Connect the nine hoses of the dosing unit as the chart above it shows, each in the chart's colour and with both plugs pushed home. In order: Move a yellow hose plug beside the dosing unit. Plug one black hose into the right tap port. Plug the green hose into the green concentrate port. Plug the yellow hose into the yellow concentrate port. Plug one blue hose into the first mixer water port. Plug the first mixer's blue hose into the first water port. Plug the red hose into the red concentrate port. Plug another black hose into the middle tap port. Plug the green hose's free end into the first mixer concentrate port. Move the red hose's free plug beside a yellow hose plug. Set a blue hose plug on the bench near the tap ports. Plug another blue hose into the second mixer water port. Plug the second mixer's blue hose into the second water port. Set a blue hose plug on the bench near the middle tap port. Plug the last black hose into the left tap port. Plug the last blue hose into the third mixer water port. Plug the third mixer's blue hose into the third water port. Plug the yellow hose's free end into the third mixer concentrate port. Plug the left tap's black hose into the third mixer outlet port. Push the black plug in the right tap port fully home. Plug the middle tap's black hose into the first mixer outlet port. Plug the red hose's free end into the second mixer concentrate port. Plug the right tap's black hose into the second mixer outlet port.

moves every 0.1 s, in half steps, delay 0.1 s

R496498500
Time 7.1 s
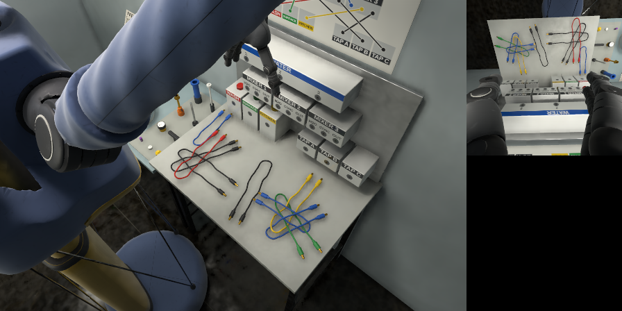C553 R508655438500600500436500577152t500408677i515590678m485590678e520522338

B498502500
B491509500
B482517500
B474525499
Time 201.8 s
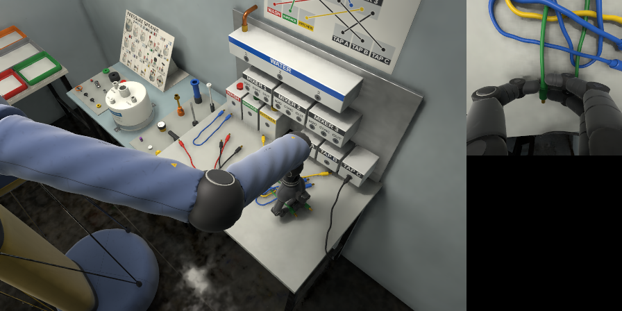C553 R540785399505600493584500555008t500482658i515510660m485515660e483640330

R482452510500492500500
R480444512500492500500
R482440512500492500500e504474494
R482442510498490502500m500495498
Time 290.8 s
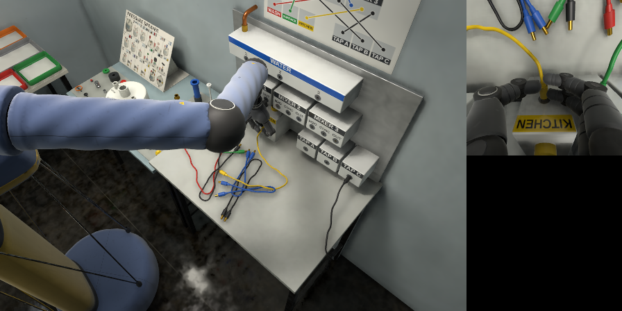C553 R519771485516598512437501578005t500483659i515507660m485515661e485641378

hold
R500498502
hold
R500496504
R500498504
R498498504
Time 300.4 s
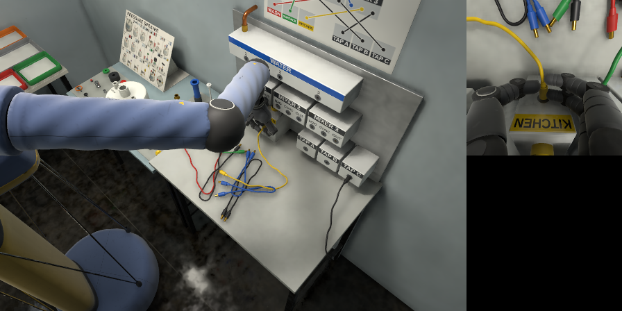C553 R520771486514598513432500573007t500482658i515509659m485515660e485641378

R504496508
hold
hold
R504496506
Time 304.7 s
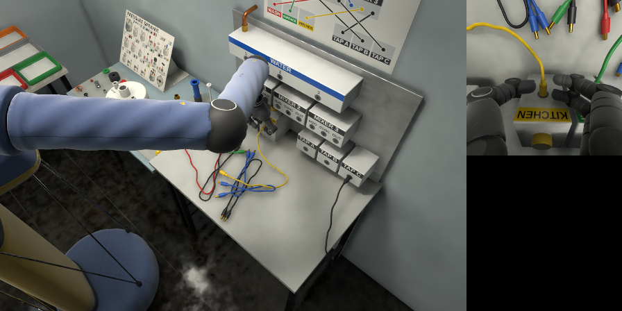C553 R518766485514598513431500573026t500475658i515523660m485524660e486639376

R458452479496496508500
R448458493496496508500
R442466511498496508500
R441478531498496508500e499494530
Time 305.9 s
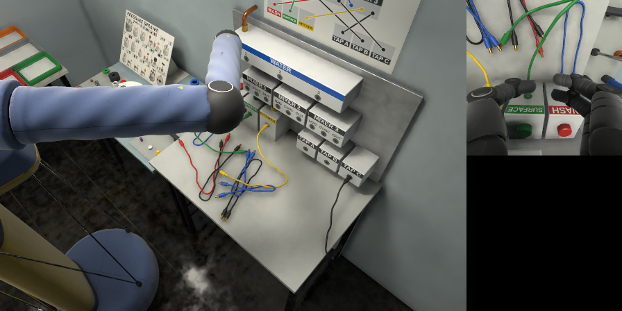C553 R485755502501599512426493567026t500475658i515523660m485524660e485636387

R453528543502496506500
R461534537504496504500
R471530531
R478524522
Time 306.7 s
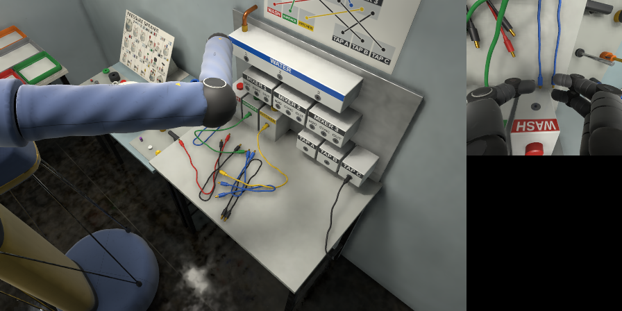C553 R474764513496599514424488564026t500475658i515523660m485524660e480644399

hold
hold
hold
Re502484508
Re506460516
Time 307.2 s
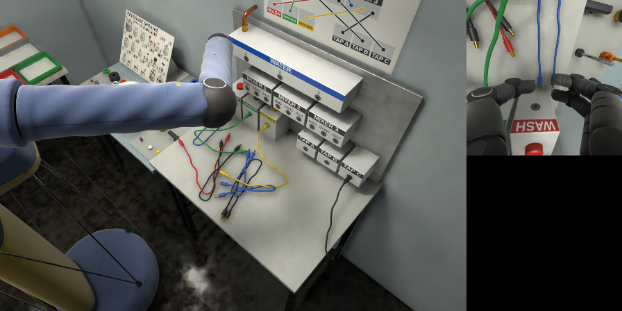C553 R474764513496599514424488564026t500475658i515523660m485524660e480644399

Re506444524
Re505442526
Re503442526
Re501444528
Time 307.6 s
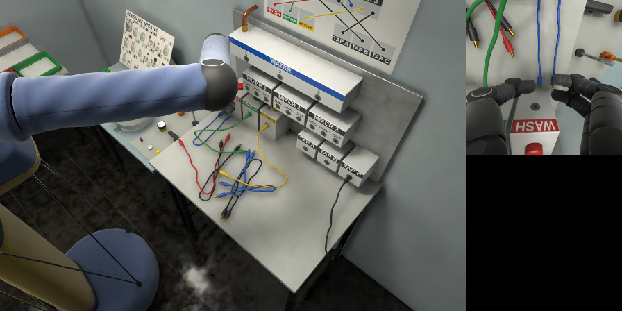C553 R474764514496599514424488564026t500475658i515523660m485524660e482633403

Re499444530
Re495446534
Re493446536
Re491448538
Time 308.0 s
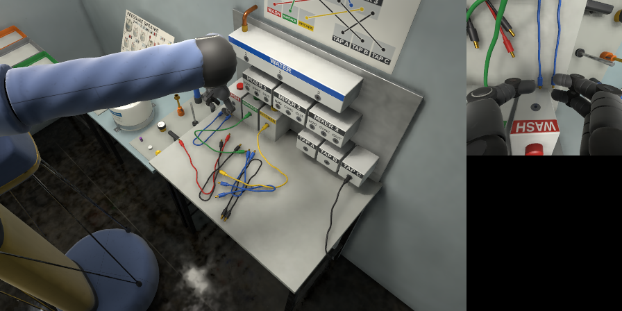C553 R474764513496599514424488564026t500475658i515523660m485524660e482621409

Re489454538
hold
hold
hold
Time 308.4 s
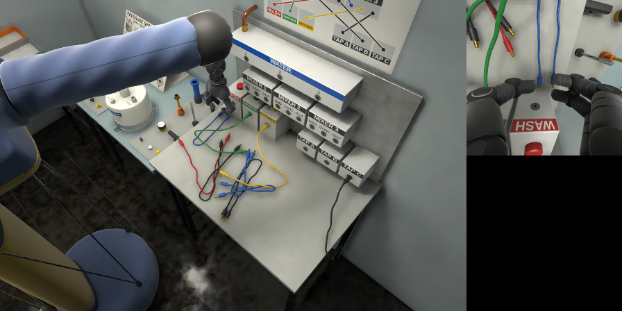C553 R474764513496599514424488564026t500475658i515523660m485524660e480610415

Re473432561
hold
R498490504500498498500
hold
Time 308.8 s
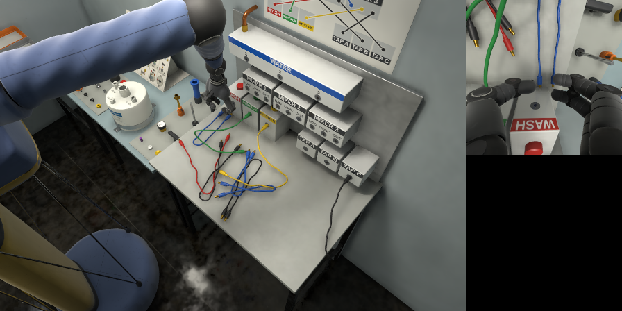C553 R474764514497599514424488564026t500475658i515524660m485523660e476601423

hold
R498500498
R498508502
R498516506e504536498
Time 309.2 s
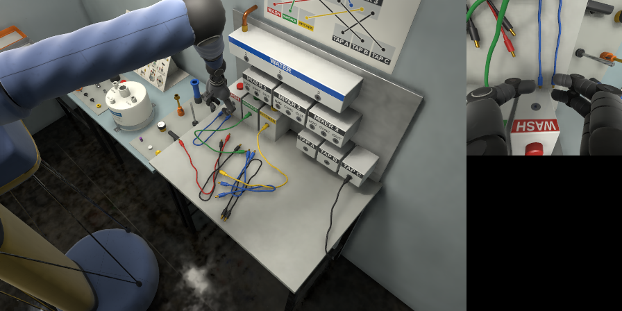C553 R474764513496599514424488564026t500475658i515524660m485523660e477601423

R500526508500498500500e506558492
R504536508500496500500e502566490
R506542506e502570492
R506540508502498498500e500570492
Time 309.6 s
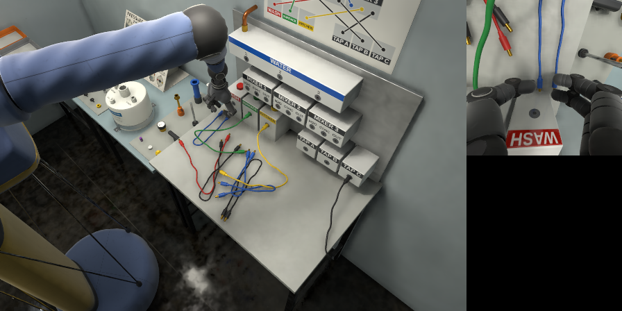C553 R475771515496599514423488562026t500475658i515524660m485524660e477610421

R506540512e498574494
R514528518502498498500e494564500
R512534520500498500500e488568506
R512532522
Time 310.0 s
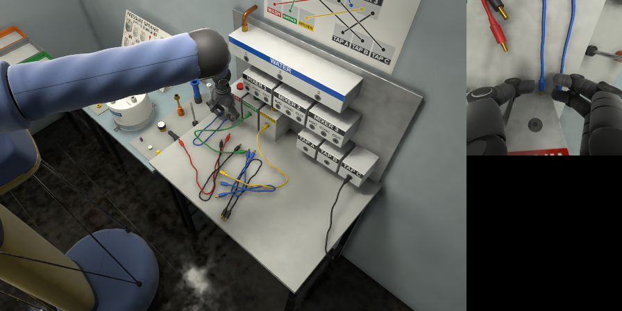C553 R478780518496599514422488561026t500475658i515524660m485523660e477623420

R506528516
R500520508
R498510500
hold
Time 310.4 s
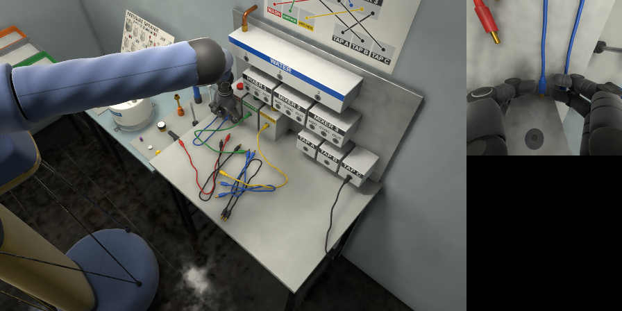C553 R479786520495599514422488561026t500475658i515524660m485524660e475631422

hold
hold
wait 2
R498498502
hold
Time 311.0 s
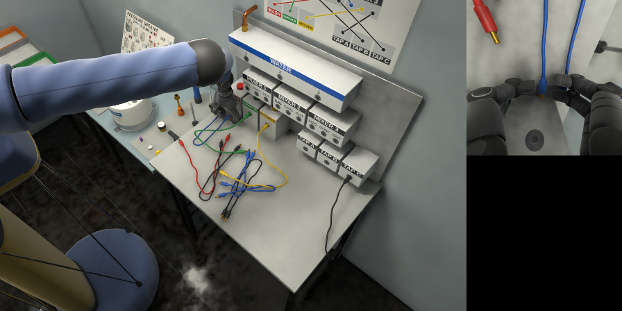C553 R479786520496599515422488561026t500475658i515524660m485524660e475632422

hold
hold
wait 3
Re494498512
Re491482526
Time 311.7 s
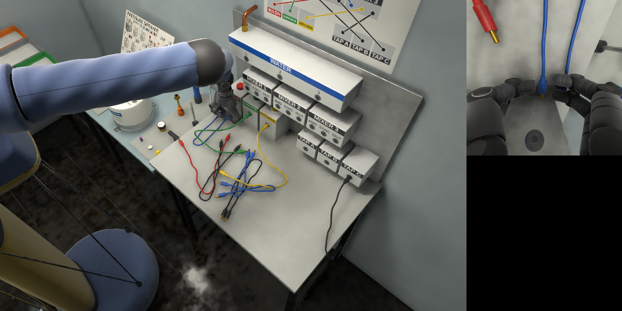C553 R479786521496599515422488561026t500475658i515524660m485524660e474632423

Re487468536
Re487468538
Re485468538
Re483470538
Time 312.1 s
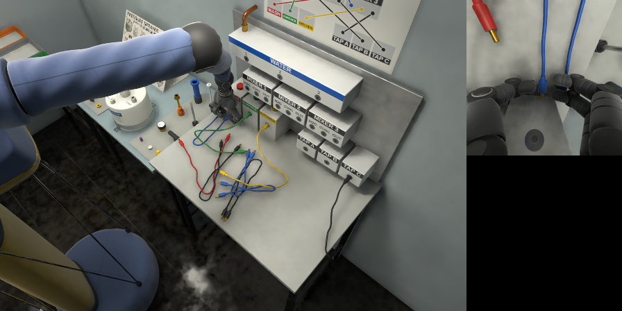C553 R479786521496599515422488561026t500475658i515524660m485523660e473625428

Re481470540
Re481478536
hold
hold
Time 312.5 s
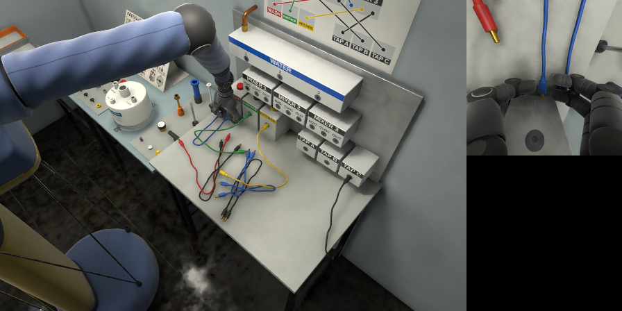C553 R479786521496599515422488561026t500475658i515524660m485523660e469617436

hold
hold
R498498500
R498500500
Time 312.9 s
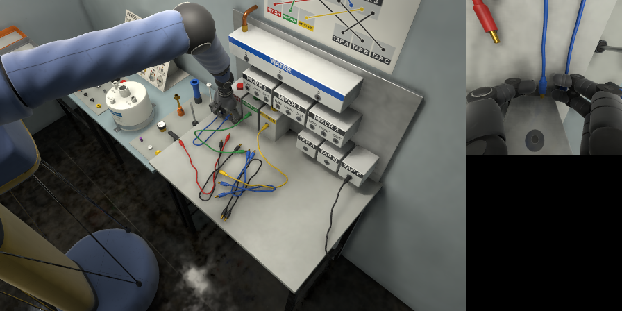C553 R479786521496599515422488561026t500475658i515524660m485524660e469616436

R498502500500500498500e502522494
R500504500
R500506500502500498500e504530488
R498504502
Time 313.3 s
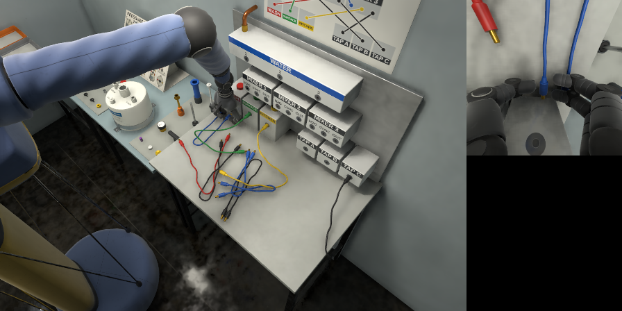C553 R480787521497599515422488561026t500475658i515524660m485523660e470618435

R498508498e502532492
R496506502e502532492
R498506500e502530492
R498504502e500528494
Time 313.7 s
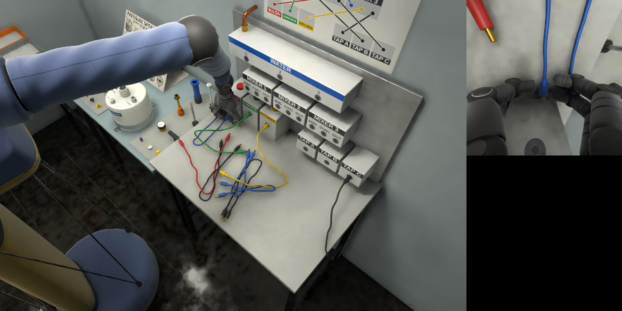C553 R480789521497599516422488561026t500475658i515524660m485523660e471623432

R496506500
R496496500e494504508
Rt500500501
hold
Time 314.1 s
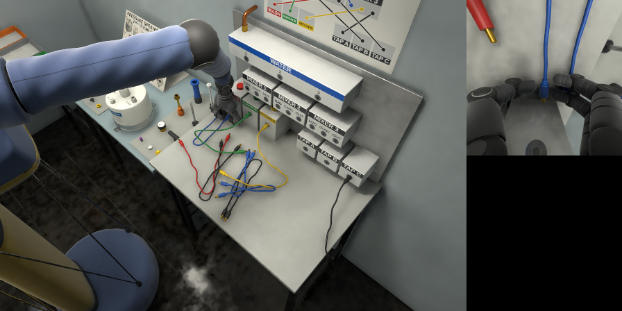C553 R480789521497599516422488561026t500475658i515524660m485523660e471624431

hold
hold
hold
Rt500505500i500495500m500495500
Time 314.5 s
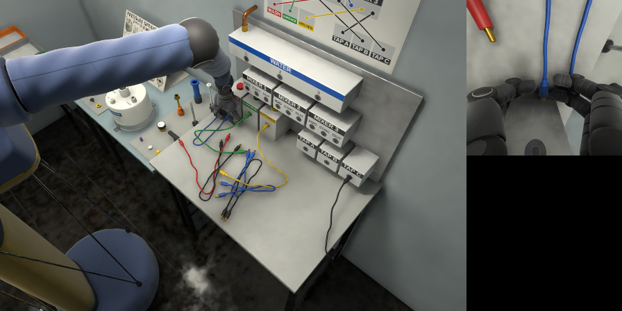C553 R480789521497599515422488561026t500475659i515524660m485523660e471624432

hold
Ri500495500m500495500
Rt500503500i500495500m500495500
Rt500503500i500495500m500495500
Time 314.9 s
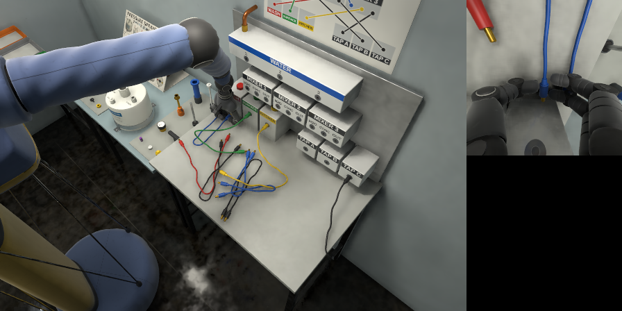C553 R480789521497599516422488561016t500480659i515519660m485518660e471624432

Rt500503500i500495500m500495500
Rt500504500i500495500m500495500
Rt500499500i500495500m500501500
R498500500i500498500m500501500
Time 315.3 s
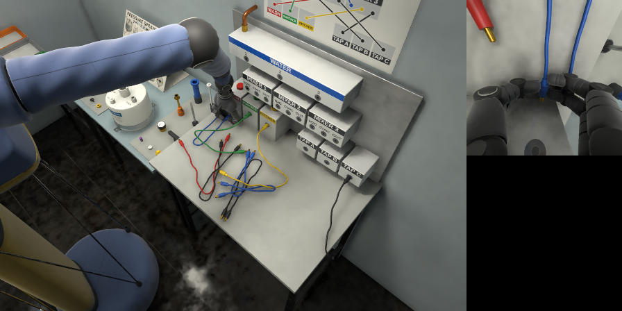C553 R480789521497599516422488561009t500483659i515513661m485514661e471624432

Rt500502499i500498499m500497499
Rt500505498i500498498m500495498
hold
hold
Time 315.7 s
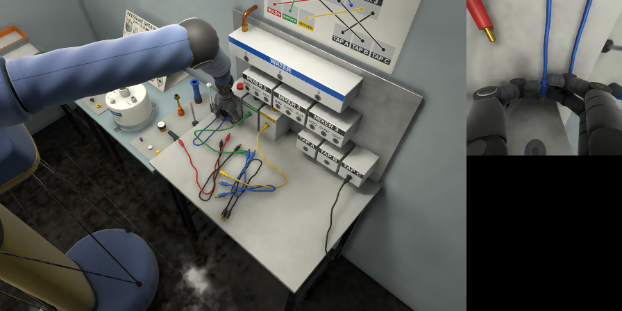C553 R480789521497599516422488561008t500482659i515512660m485514660e471624432

R496498500
hold
hold
Rm500497499
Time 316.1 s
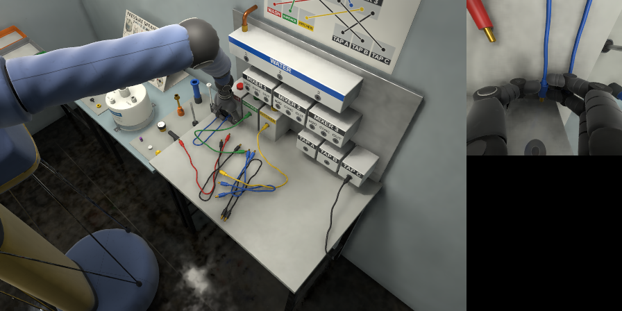C553 R480789521497599516422488561008t500483659i515512660m485514660e471624431

Rt500502499i500500499m500499499
Rt500499500i500504500m500503500
Rt500496500i500507500m500506500
Ri500507500m500506500
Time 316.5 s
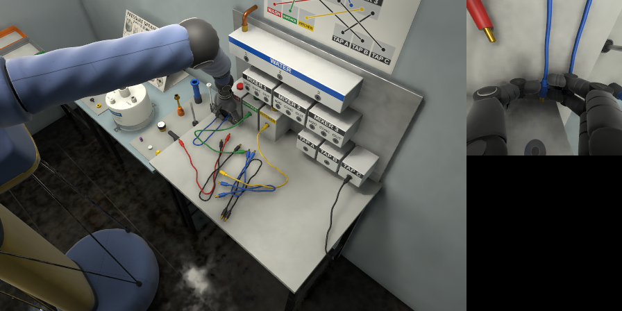C553 R480789521497599516422488561010t500482659i515515660m485515660e471624431

Rt500496500m500505500
Rt500498500i500502500
Rm500501500
hold
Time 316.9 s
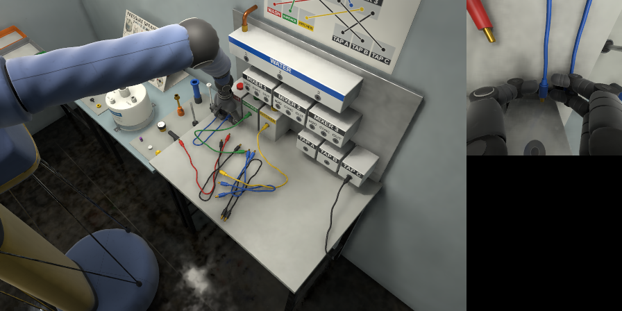C553 R480789521497599516422488561019t500478658i515520660m485521660e471624432

Rm500499500
hold
hold
hold
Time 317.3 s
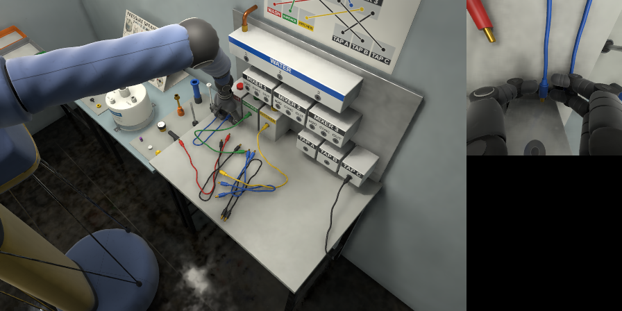C553 R480789521497599516422488561019t500478658i515520660m485520660e471624432

Rt500500501
R498498500500502500500
R494498498498506500500e500518496
R494498498498506500500
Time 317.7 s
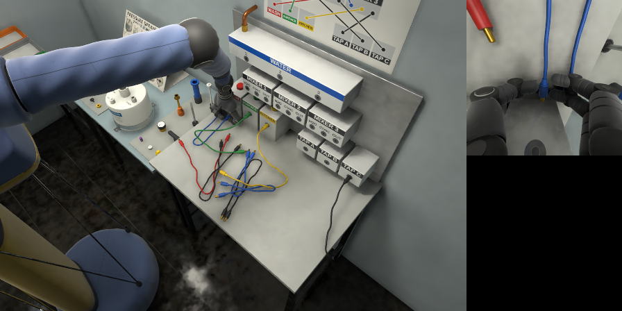C553 R480789521497599515422488562019t500478659i515520660m485520660e471624432

hold
R496498498500502500500
hold
hold
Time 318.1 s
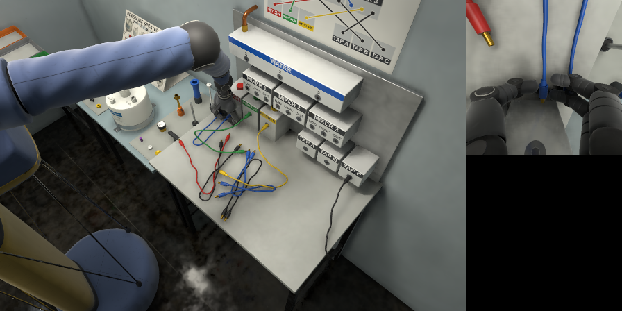C553 R479789521497599515424488564019t500478659i515520660m485520660e471625431

R498498500
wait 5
Rt500499500
hold
hold
Rt500505500i500495500m500495500
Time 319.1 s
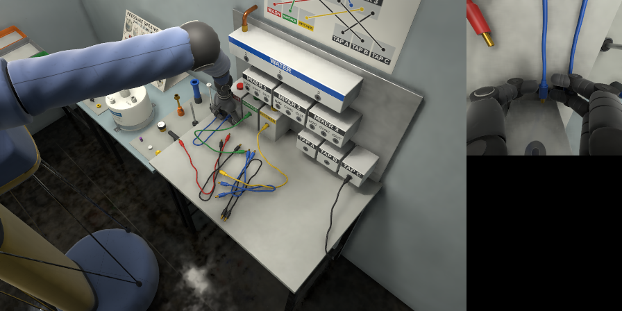C553 R479789521497599515424488564019t500478659i515520660m485520660e471625430

hold
Ri500495500
Rt500504500i500495500m500495500
Rt500498500i500495500m500500501
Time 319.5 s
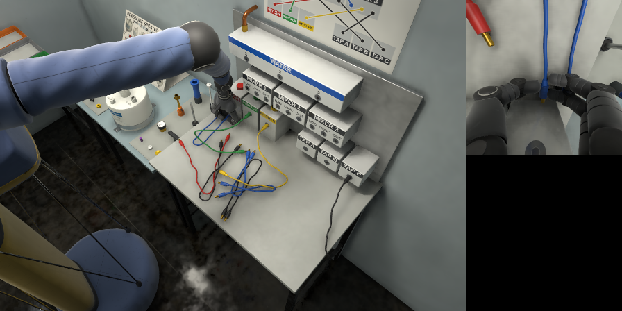C553 R479789521497599515424488564011t500483659i515515660m485516660e472625430

Ri500495500m500501500
Ri500495500
Ri500495500
Rt500502500i500500499m500499500
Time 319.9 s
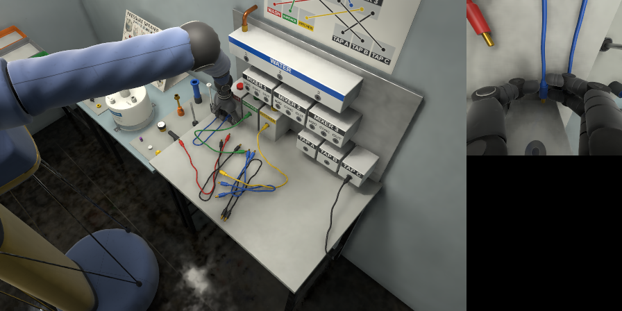C553 R479789521497599515424488564010t500481659i515510660m485517660e472625430

Rt500504499i500499499m500497499
Rt500505498
R496496500t500506497i500496498m500495498
Rt500507496i500494497m500494497e500514496
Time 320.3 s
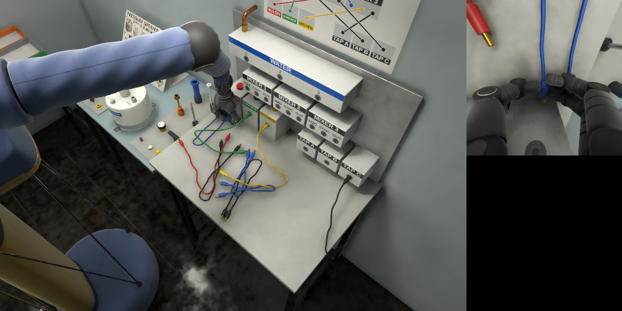C553 R479789521497599515424488564008t500483659i515510660m485516660e472625430

R496492500t500507496
R496490498t500505498i500496498m500496498e504516488
R498486498
R496488498e502516488
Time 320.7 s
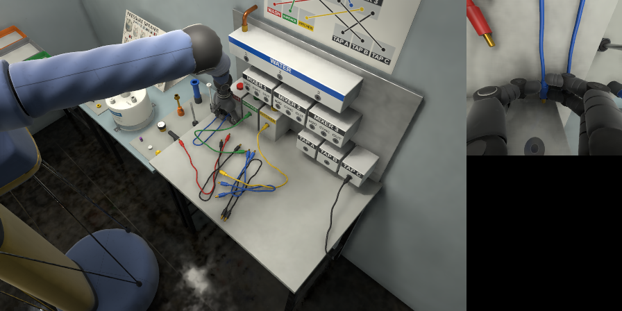C553 R479788520497599515424488564006t500483658i515510660m485515660e473626428

R496488498e502518488
R496492498e502520488
hold
hold
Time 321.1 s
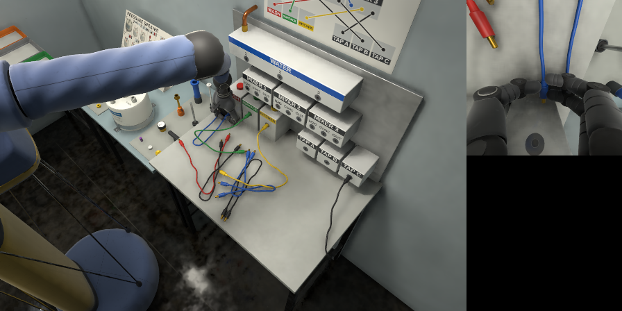C553 R479786520497599515424488564007t500483658i515510660m485515660e474628425

hold
R496496500
hold
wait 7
R496490498500500498500e502510494
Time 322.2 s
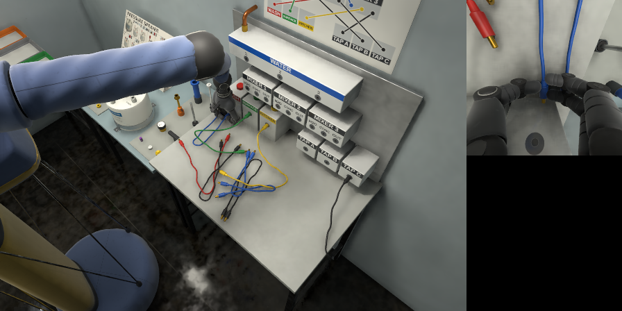C553 R479786520497599515424488564007t500483658i515510660m485515660e474628425

R492480492500500496500e508510484
R486472486498502496500e510506478
R484466484498502494500
R482458480498504494500e512488480
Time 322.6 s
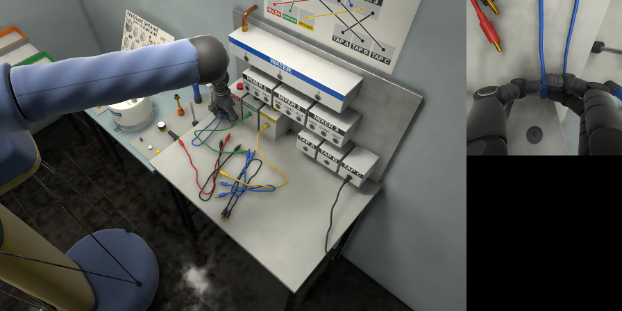C553 R477782518500599514424491565006t500483658i515510660m485515660e476628421

R484448480498504494500e515494470
R490442478496504494500i500495498
R496442480496504494500t500506497i500494497m500495498
R500438482498506496500t500507497m500494498
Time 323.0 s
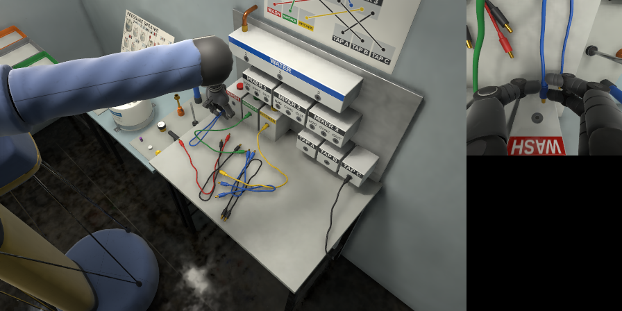C553 R475772514505599513426495567006t500484658i515510660m485515660e479624414

R500438484498506498500
R502438482496506498500i500493496
R504438482496506496500m500493497
R504440482498506496500
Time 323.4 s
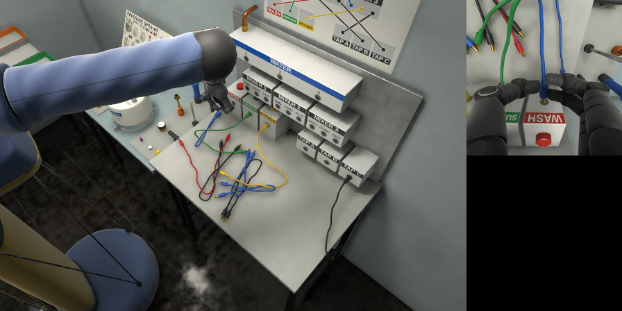C553 R476759510508599511429498570006t500484658i515510660m485515660e482616409

R506442482498506498500e506466486
R512444478498506498500t500506497i500494497m500494497
R518448478498504498500m500495497
R527456473498504500500t500505498m500495498
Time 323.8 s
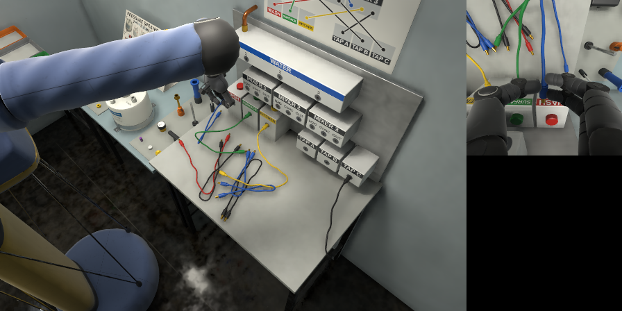C553 R478747505511599510432500573006t500484658i515510661m485515660e484608405

R535456473498506500500i500495497
R539460471498506500500
R540464475t500504498i500496498m500496498e505478474
R536470487500502500500
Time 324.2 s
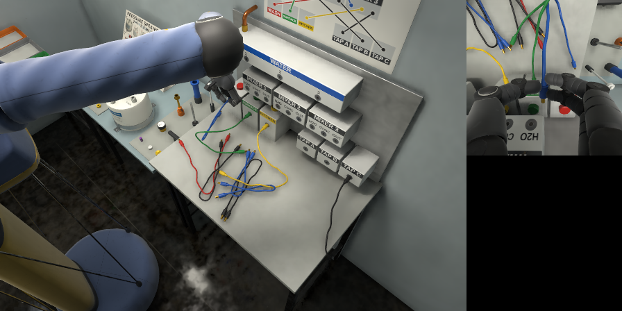C553 R487739499511599509435500576006t500484659i515510661m485515660e486603397

R530480499500502500500
R524486508
R514494510498502500500
R504496508
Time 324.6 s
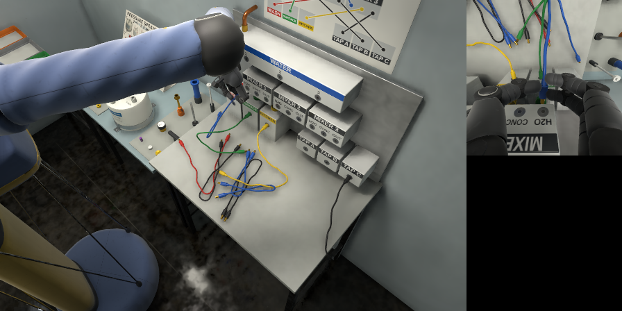C553 R493736499511599509436500576006t500484659i515510661m485514660e486600395

R498498504500500498500t500505497i500495497m500496498
R498498500
R498496498
hold
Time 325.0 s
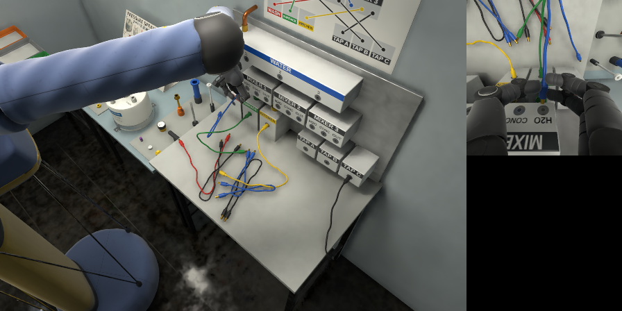C553 R494736500512599509436501577006t500484659i515510661m485514660e486600396

hold
hold
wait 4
R498496502500498500500
R502496504500496502500
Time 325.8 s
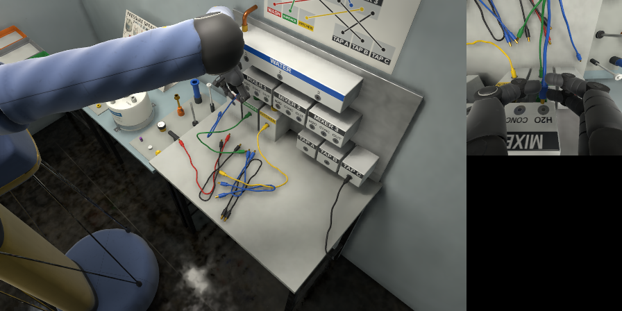C553 R494736500512599509436501577006t500484659i515510661m485514660e486600396

R504496506498492502500
R506496506498490502500
R506496508498490502500
R508496506498492502500
